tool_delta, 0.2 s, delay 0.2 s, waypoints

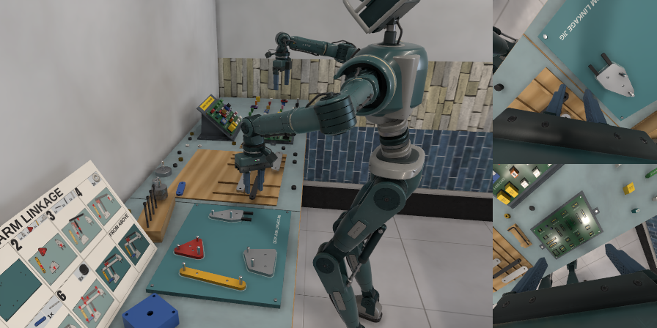R 163 412 1789, 0 100 0, 49 0 87, 110. L 18 572 1054, 0 100 -1, -91 0 -41, 34. Base. Camera 652, 0 42 91, 100 1 0

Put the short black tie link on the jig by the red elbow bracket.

R500500500 L418463509500499551501 B500500500
